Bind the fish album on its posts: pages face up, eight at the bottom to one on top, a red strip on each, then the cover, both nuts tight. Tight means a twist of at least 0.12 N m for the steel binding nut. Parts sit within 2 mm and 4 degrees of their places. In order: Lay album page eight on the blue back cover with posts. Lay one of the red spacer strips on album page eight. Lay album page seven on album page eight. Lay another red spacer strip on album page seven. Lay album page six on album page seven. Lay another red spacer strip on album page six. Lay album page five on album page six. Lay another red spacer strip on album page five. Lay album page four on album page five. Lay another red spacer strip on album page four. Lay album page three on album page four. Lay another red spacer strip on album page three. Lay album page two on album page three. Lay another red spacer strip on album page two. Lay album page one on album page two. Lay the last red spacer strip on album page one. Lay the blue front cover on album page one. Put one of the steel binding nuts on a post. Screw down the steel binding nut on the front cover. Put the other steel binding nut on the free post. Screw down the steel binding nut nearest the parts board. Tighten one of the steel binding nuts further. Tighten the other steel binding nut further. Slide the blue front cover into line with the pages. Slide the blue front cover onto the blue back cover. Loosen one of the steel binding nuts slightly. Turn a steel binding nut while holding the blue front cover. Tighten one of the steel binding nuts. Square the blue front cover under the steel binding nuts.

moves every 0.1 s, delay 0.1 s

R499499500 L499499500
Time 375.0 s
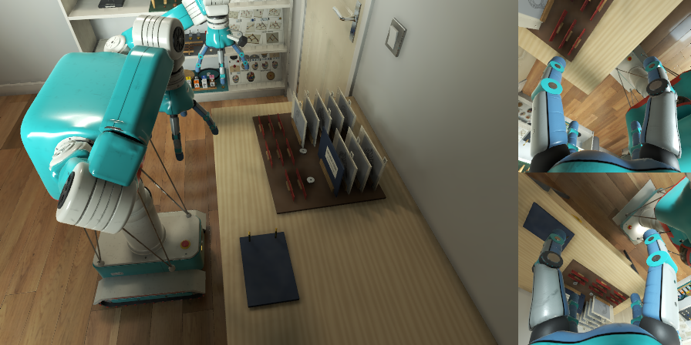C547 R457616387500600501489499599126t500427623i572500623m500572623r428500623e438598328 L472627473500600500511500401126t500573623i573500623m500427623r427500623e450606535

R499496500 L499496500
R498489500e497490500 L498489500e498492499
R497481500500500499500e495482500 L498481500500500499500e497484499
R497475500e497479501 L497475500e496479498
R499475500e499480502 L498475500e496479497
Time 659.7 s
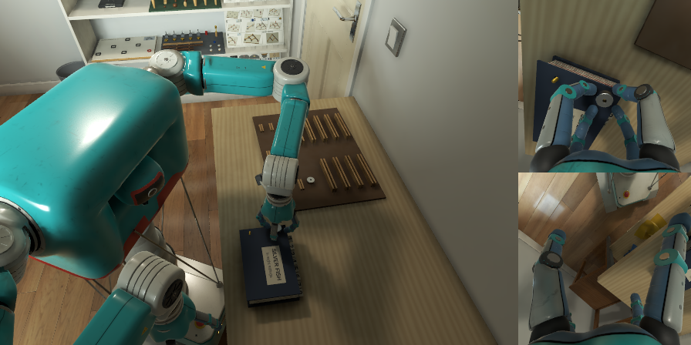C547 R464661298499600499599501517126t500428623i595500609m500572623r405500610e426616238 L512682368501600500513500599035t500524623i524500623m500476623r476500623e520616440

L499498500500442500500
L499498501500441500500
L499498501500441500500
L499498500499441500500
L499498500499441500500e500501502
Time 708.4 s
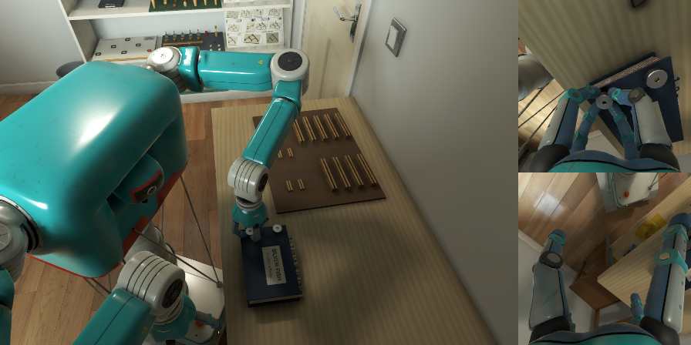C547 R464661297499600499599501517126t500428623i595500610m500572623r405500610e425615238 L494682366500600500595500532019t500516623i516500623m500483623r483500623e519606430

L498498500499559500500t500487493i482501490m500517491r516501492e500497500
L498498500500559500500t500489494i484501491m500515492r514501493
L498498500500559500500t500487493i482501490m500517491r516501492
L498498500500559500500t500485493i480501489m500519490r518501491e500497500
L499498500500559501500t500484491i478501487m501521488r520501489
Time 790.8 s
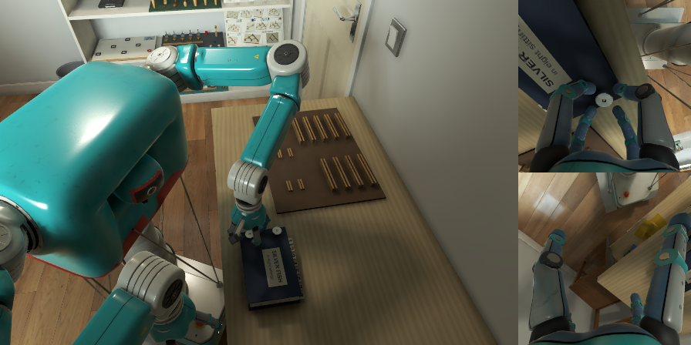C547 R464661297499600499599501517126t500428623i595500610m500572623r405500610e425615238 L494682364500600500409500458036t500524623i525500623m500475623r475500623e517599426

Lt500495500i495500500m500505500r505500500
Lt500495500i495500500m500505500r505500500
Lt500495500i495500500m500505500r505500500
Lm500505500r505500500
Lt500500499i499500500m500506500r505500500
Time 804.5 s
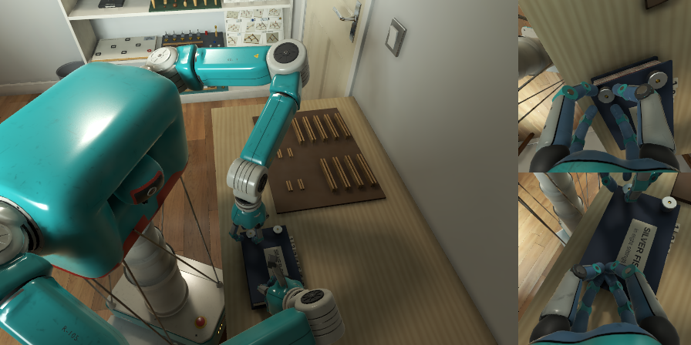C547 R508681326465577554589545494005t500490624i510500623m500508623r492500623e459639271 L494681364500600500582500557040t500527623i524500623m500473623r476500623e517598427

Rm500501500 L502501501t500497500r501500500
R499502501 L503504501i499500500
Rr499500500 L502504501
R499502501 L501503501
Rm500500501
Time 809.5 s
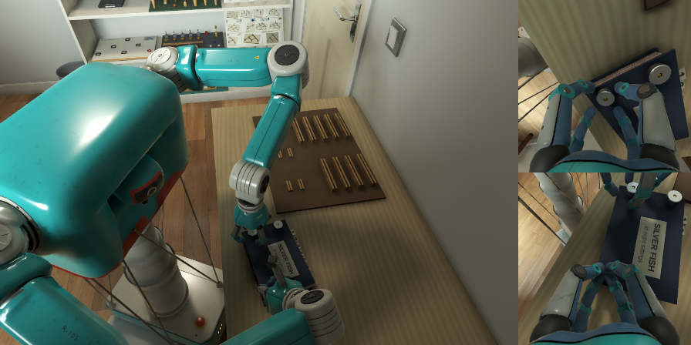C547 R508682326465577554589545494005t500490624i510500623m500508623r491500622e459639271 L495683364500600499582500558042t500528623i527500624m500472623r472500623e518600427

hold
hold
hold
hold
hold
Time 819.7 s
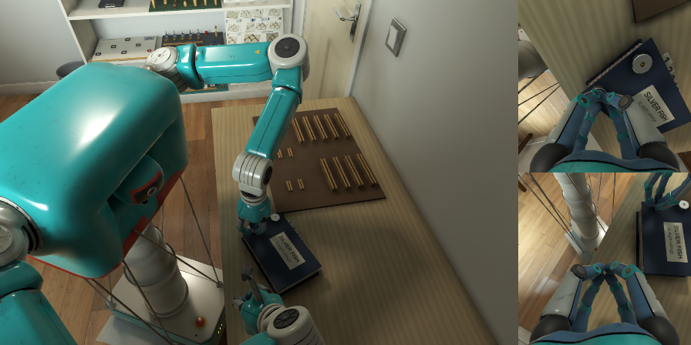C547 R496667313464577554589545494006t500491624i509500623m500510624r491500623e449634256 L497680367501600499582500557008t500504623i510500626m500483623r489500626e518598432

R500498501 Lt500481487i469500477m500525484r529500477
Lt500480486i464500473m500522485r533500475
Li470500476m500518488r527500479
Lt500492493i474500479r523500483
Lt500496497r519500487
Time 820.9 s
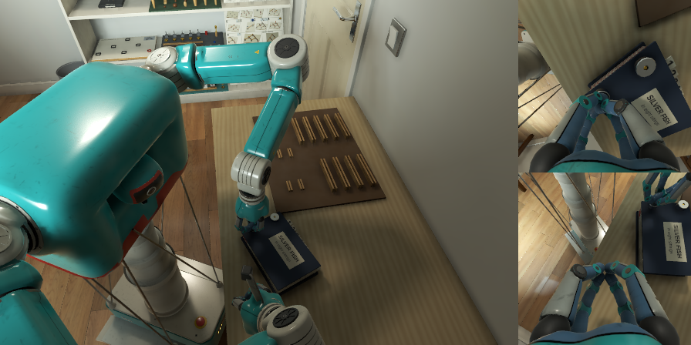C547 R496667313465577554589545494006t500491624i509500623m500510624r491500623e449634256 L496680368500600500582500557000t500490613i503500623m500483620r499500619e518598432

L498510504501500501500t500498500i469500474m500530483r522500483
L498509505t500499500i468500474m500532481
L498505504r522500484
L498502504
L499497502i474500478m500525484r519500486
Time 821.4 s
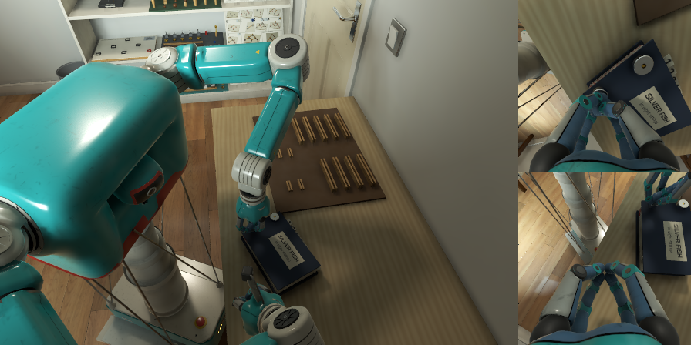C547 R496667313464577554589545494006t500491624i509500623m500510624r491500623e449634256 L496680368500600500582500557000t500487612i503500622m500485622r500500618e518598432

L500494501t500501500i477500481m500523485r516500488
L500494500t500514507i493500492m500510493r501500497
L499496500t500531511i515500500m500493500r481500504
L499497500t500534511i523500500m500486501r473500505
Lt500534511m500486502r477500504
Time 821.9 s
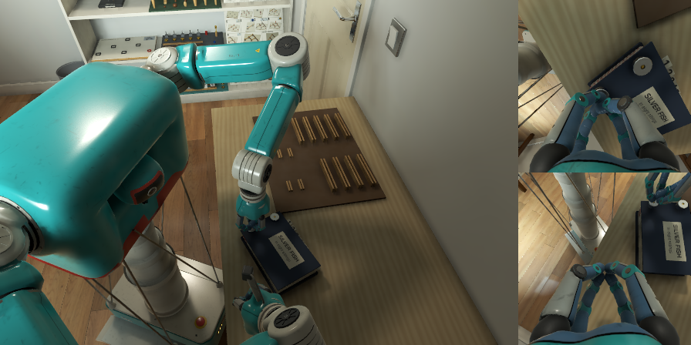C547 R496667313464577554589545494006t500491624i509500623m500509624r491500623e449634256 L496679369500600500582500557000t500498615i510500622m500485621r490500621e518597432

Li514500501
hold
hold
Lt500501500
L498500500t500499500i499500500m500501500r502500500
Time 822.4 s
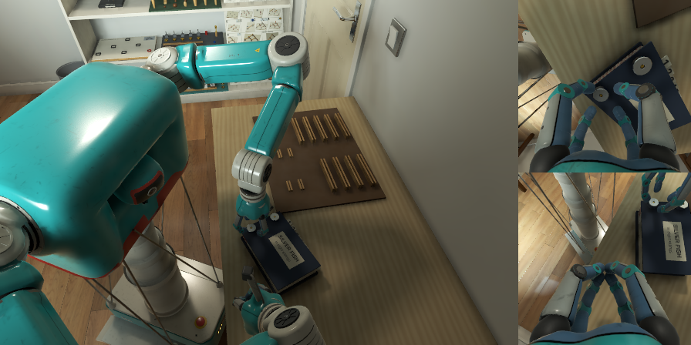C547 R496667313464577554589545494006t500491624i509500623m500509624r491500623e449634256 L496679368500600500582500557040t500526623i527500623m500473623r473500623e518597432

L497502501t500499500r502500500
L496505502
L496506501
L497505500
L499504500
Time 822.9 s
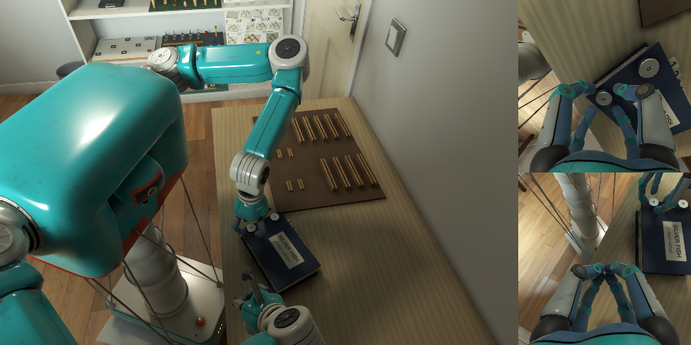C547 R496667313464577554589545494006t500491624i509500623m500509624r491500623e449634256 L495681369500600500582500557038t500525623i526500623m500474623r474500623e518598432

L500503500
L499501500
hold
L499499501
Lt500497500i497500500m500503500r503500500
Lt500495500i495500500m500505500r505500500
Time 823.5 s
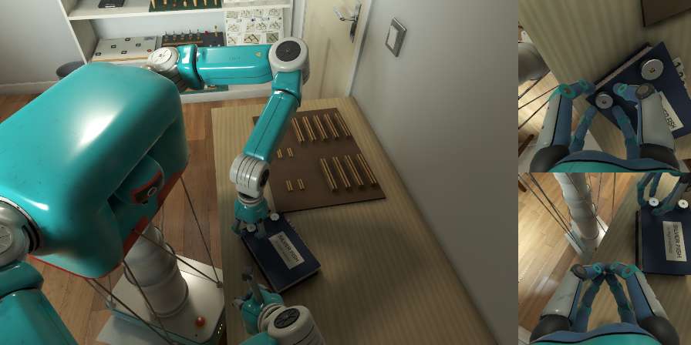C547 R496667313464577554589545494006t500491624i509500623m500509624r491500623e449634256 L495683369500600500582500557038t500525623i526500623m500474623r474500623e518599431

Lm500505500r505500500
Lt500495500i495500500m500505500r505500500
Lt500496500i495500500m500505500r505500500
Lt500499499i498500499m500502499r502500499
Lt500494497i490500496m500510496r510500496
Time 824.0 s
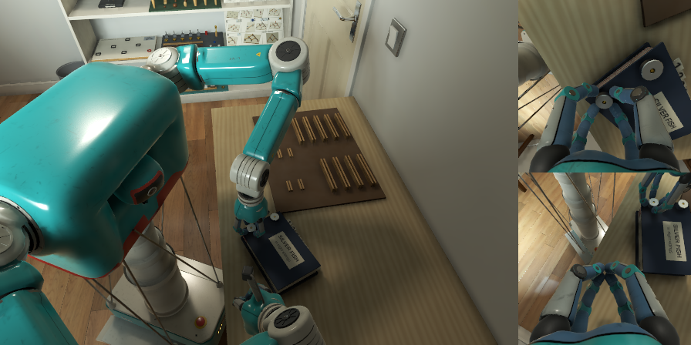C547 R496667313464577554589545494006t500491624i509500623m500509624r491500623e449634256 L495683369500600500582500557025t500518623i519500623m500480623r481500623e518599432

Lt500498500i497500499m500504499r504500499
Lt500492497i488500495m500513495r512500495
Lt500487494i481500491m500520490r519500490
Lt500486492i480500489m500521488r520500488
Lt500492496i486500493m500515492r514500492
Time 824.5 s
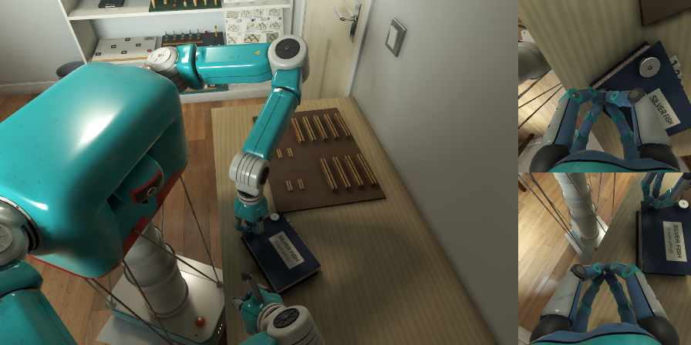C547 R496667313464577554589545494006t500491624i509500623m500509624r491500623e449634256 L495681369500600500582500557002t500508618i507500618m500493618r493500618e518598432

Lt500510506i512500507m500489506r487500507
hold
hold
Li507500503
hold
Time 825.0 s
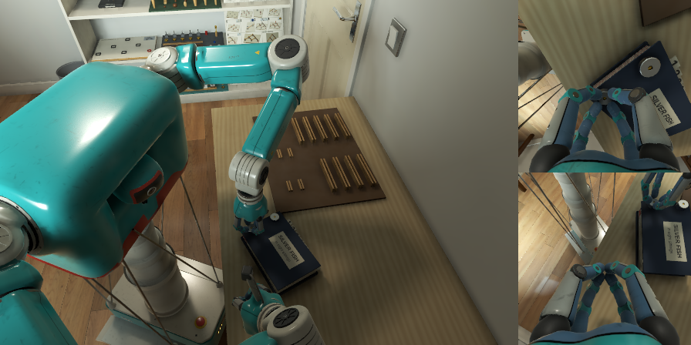C547 R496667313464577554589545494006t500491624i509500623m500509624r491500623e449634256 L495681369500600500582500557019t500516623i515500622m500484622r484500622e518598432

hold
L499502500500515500500r501500500e500499499
L499501500500527500500i499500500
L499500500500520500500
hold
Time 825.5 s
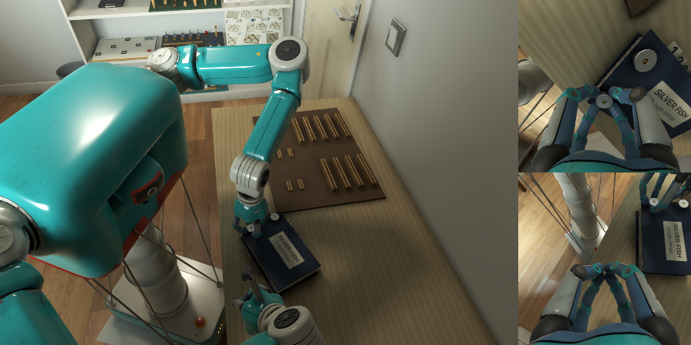C547 R496667313464577554589545494006t500491624i509500623m500509624r491500623e449634256 L495683369500600500593500536023t500518624i518500623m500481623r481500624e518599431

hold
hold
L500499501500514500500
L500499501500526500500
L499499500500519499500
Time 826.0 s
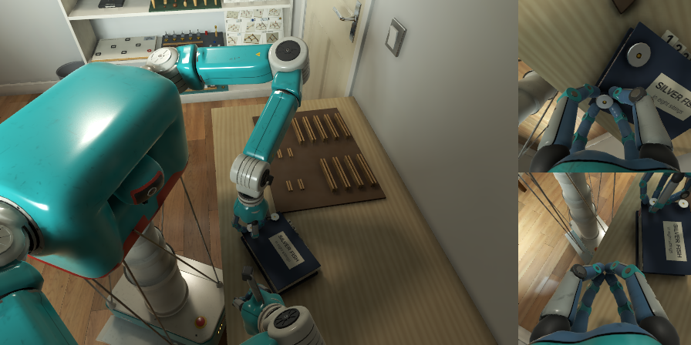C547 R496667313464577554589545494006t500491624i509500623m500509624r491500623e449634256 L495683369500600500598500520023t500518624i518500624m500481623r481500624e518599431

L499498500500507499500
hold
hold
hold
hold
L499500500500510500500t500496498i496500498m500504498r505500498
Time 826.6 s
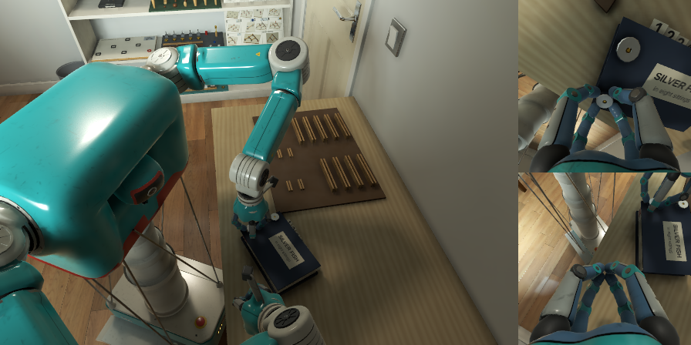C547 R496667313464577554589545494006t500491624i509500623m500509624r491500623e449634256 L495682369500600500600500508023t500517624i518500624m500481623r481500624e518599431

L499500500500521500500t500491496i488500495m500511495r512500495e500497500
L499500500500528500500t500497499i497500499m500503499r504500499
L499501501500531500500t500494497i490500496m500510496r510500496
L500505501500530501500t500496498
L500505501500525500500t500495498i491500496m500509496r510500496
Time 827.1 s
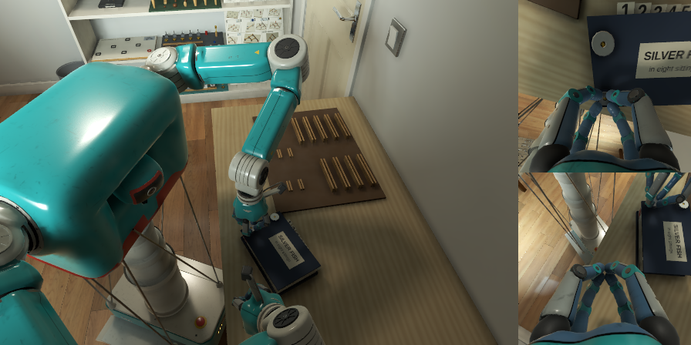C547 R496667313464577554589545494006t500491624i509500623m500509624r491500623e449634256 L495681369500600499594500465012t500512621i513500621m500487621r486500622e518598431

L500505501501515500500t500495498i490500495m500509496r510500495
hold
L501505500500501500500t500497499i494500497m500505498r506500497
L502505499t500507504i509500505m500492505r492500505
hold
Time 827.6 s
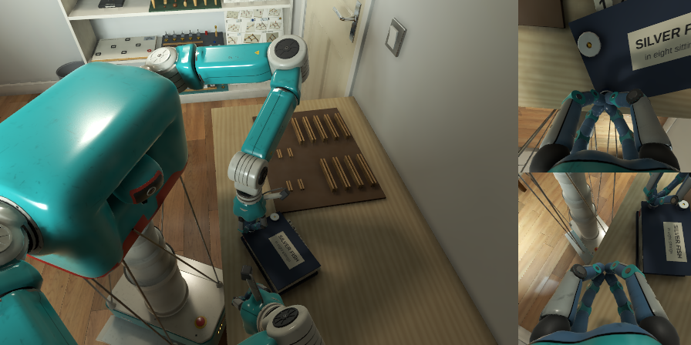C547 R496667314465577553589545494006t500491624i509500623m500509624r491500623e449634256 L494681369500600500585500448003t500508619i506500617m500492618r494500618e518598432

Lt500507504r492500505
Li505500503
hold
Lr498500502
L500502501t500499500
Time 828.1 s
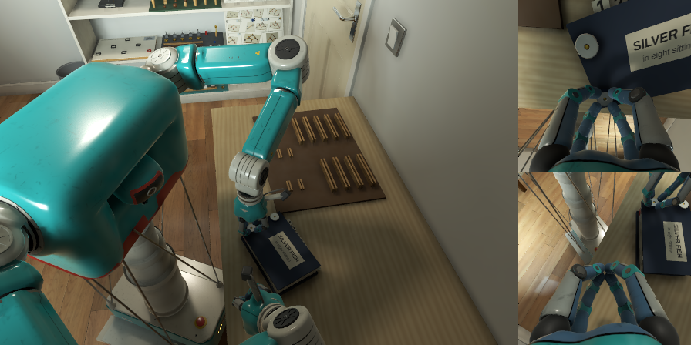C547 R496667313464577554589545494006t500491624i509500623m500509624r491500623e449634256 L495681369500600500585500448019t500516623i516500623m500484623r484500623e518598432

L500496501m500501500
L500491501t500507500i507500500m500493500r494500500
L500488500t500511500i511500500m500490500r490500500
L502488501500495500500
L508493505500485500500m500494500e500494508
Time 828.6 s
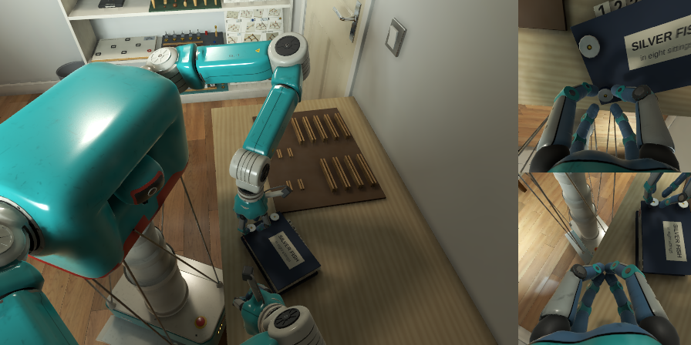C547 R496667313464577554589545494005t500491624i509500623m500509624r491500623e449634256 L495678369500600500586500449033t500524623i523500623m500478623r477500624e518597432

L516497509500473500500e500494512
L523499513500460500500
L526499514500452500500
L525499513500450500500
L519499510500450500500e500498513
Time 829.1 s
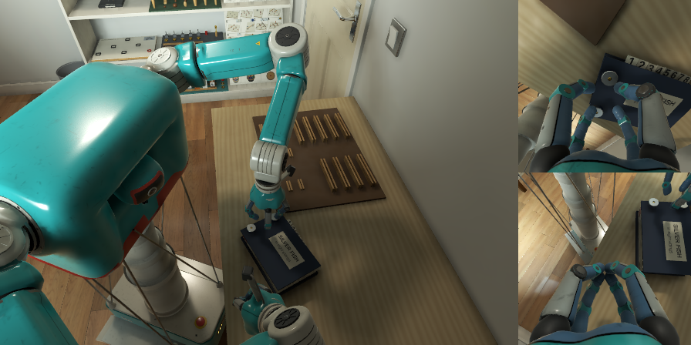C547 R496667313464577554589545494005t500491624i509500623m500509624r491500623e449634256 L507677375500600500599500514040t500527623i527500624m500473623r473500624e518595440

L510499506500450500500e499495506
L504498503501450500500
L501498501501450500500
L500498500500450499500
L499499501500450499500e499496498
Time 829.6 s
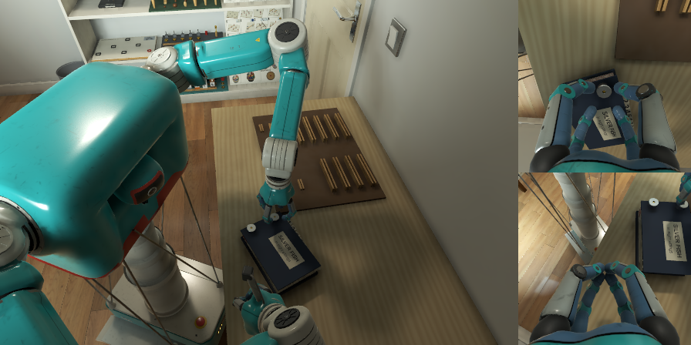C547 R496667313464577554589545494005t500491624i509500623m500509624r491500623e449634256 L511677377500600500545500589040t500527623i527500624m500473623r473500624e518594444

L499499501500450500500
L499499500500450501500
L499499500500450500500e499496497
L499499500500449500500
L499498500500449500500
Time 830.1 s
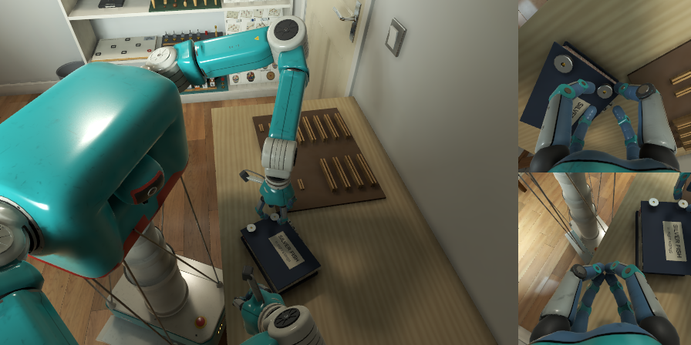C547 R496667313464577554589545494005t500491624i509500623m500509624r491500623e449634256 L511677377500600500453500588040t500527623i527500624m500473623r473500624e517592443

L499499500500450500500e499496497
L499499500500450500500
L499498500500450500500
L499498501500450500500e498494497
L499499501500450500500
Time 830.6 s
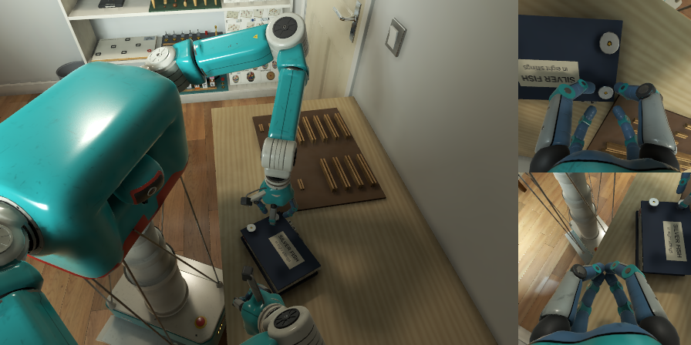C547 R496667313464577554589545494005t500491624i509500623m500509624r491500623e449634256 L511677377500600500401500512040t500527623i527500624m500473623r473500624e517590442

L499499500500452500500
L499499500500455500500
L499502500500466500500e499496496
L499507500500482500500
L500510500500493500500
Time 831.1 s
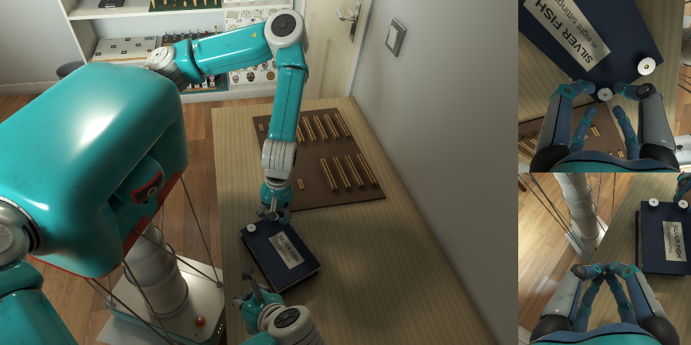C547 R496667313464577554589545494005t500491624i509500623m500509624r491500623e449634256 L511678377500600500420500440040t500527623i527500624m500473623r473500624e516587440

L500510501
L499507501
hold
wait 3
L498499500
hold
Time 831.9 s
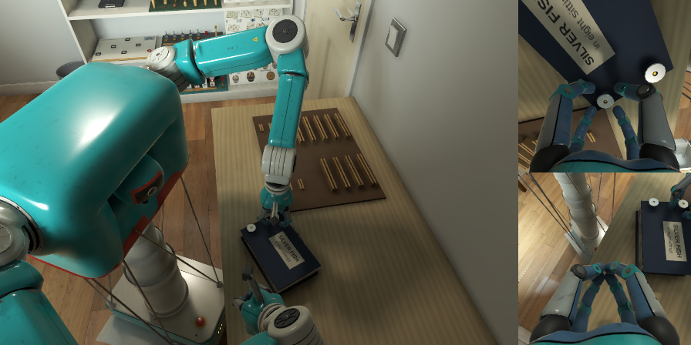C547 R496667313464577554589545494005t500491624i509500623m500509624r491500623e449634256 L511683377500600500422500437040t500527623i527500624m500473623r473500624e517590439

hold
L499499501t500495500i495500500m500505500r506500500
Li494500500
Lt500495500i494500500m500505500r507500500
L499498500t500495500i494500500m500506500r507500500
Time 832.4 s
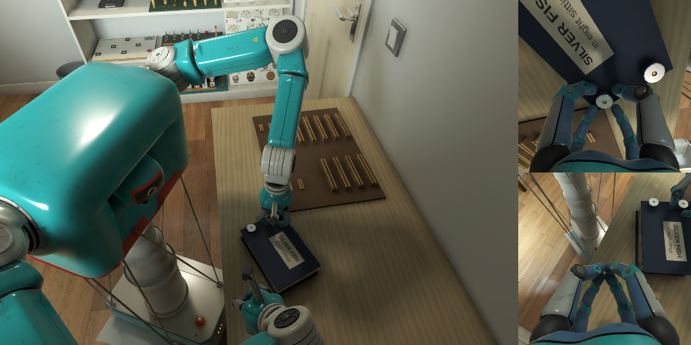C547 R496667313464577554589545494005t500491624i509500623m500509624r491500623e449634256 L511683377500600500422500437032t500523623i523500624m500477623r478500624e517590439

Lt500495500i494500500m500505500r507500500
Lt500495500i494500499m500506500r507500499
Lt500495500i493500500m500506500r508500499
Lt500495500m500506500r508500499
Lt500494499i493500499m500507499r508500499
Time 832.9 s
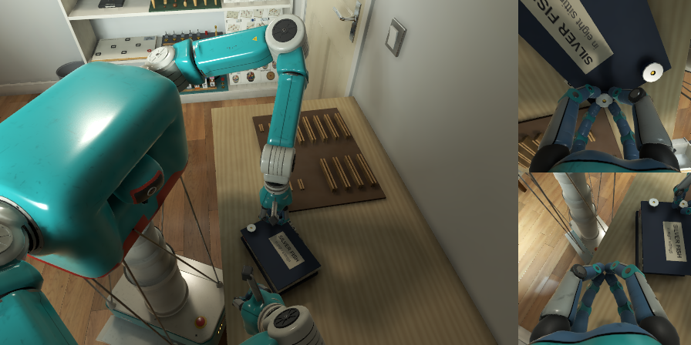C547 R496667313464577554589545494006t500491624i509500623m500509624r491500623e449634256 L510682377500600500422500437021t500516624i516500624m500482624r484500624e517589439

Lt500494500i492500499m500508499r503500499
Lt500494500i493500499m500508499
Lt500495500i499500499m500502499
L499507501t500496500
Lt500492496i487500494m500513494r512500495
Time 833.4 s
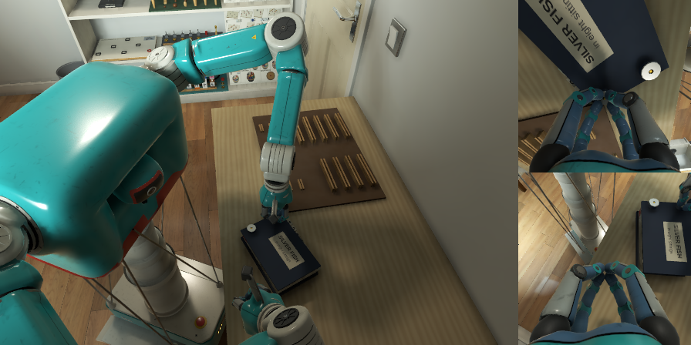C547 R496667313464577554589545494006t500491624i509500623m500509624r491500623e449634256 L511681377501600500422500437010t500509624i512500624m500486624r486500624e516588439

Lt500487491i477500488m500523488r522500488
Lt500482487i471500481m500530481r528500481
R500499500 L500498499500500500500t500487490i478500484m500522485r522500485
Lt500488492m500518487r519500487
hold
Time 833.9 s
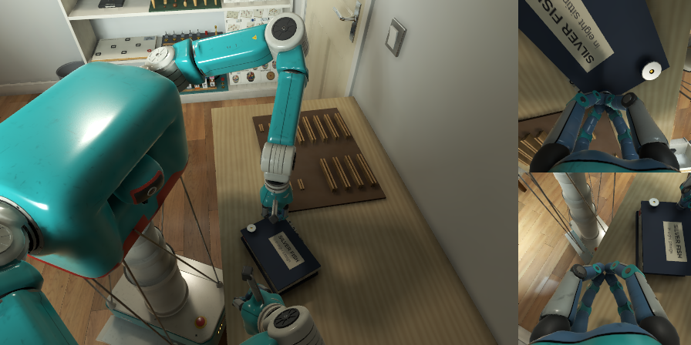C547 R496667313464577554589545494006t500491624i509500623m500509624r491500623e449634256 L511681377500600500422500437000t500504620i504500620m500496620r495500620e516589439

hold
hold
L499494500i478500484m500519486r520500485
L499491500i478500484r520500485
L499493500t500494495i487500491m500510493r511500492
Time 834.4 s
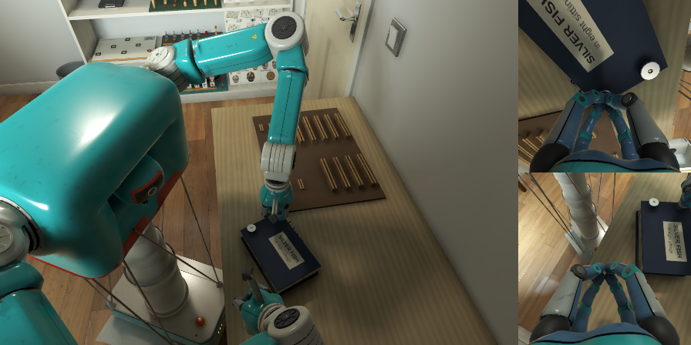C547 R496667313464577554589545494006t500491624i509500623m500509624r491500623e449634256 L511679377501600500422500437000t500505621i506500622m500495620r493500621e516588439

Lt500510500i506500499m500492500r493500499
L499498501t500519501i519500501m500479502r481500501
L499497501i520500502m500478503r480500503
Lt500514502i516500502r485500503
hold
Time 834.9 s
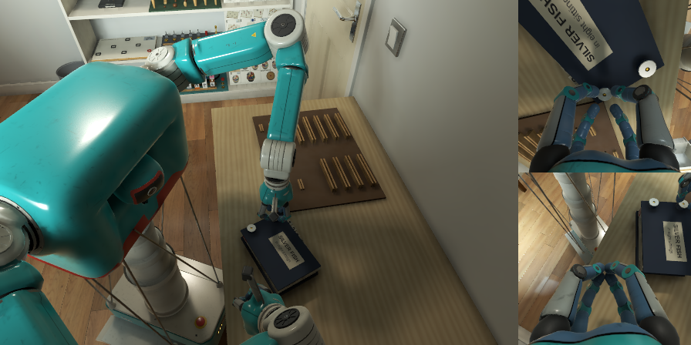C547 R496667313464577554589545494006t500491624i509500623m500509624r491500623e449634256 L511678377501600500422500437032t500523622i522500623m500478622r477500623e516587440

L500499500r497500500
hold
L499500500t500497500i497500500m500503500r503500500
L499504501t500494498i493500498m500507498r508500498
L499508501t500497500i497500500m500503500r503500500
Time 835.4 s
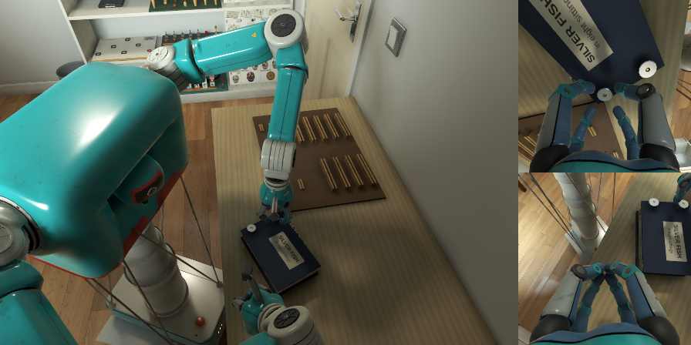C547 R496667313464577554589545494006t500491624i509500623m500509624r491500623e449634256 L511678377501600500422500437039t500526623i526500623m500474623r474500623e516587440

L499509501t500494498i492500497m500508497r508500497
L499507501t500501501i501500501m500499501r498500501
L499505500i502500501
L499504500
hold
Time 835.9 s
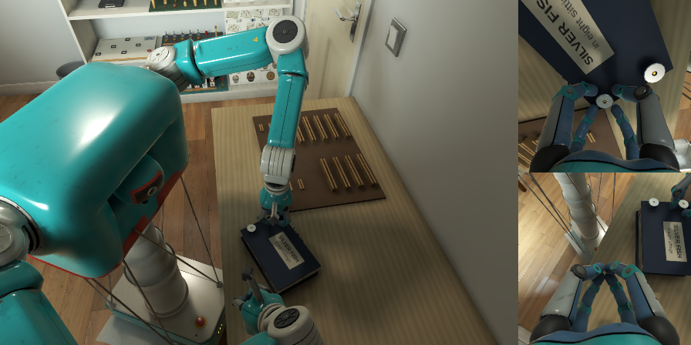C547 R496667313464577554589545494006t500491624i509500623m500509624r491500623e449634256 L511683377500600500422500437033t500523623i523500623m500477623r477500623e517590439

L499500501
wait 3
Lt500495500i495500500m500505500r505500500
hold
Lt500495500m500505500r505500500
Lt500495500i495500500m500505500r506500500
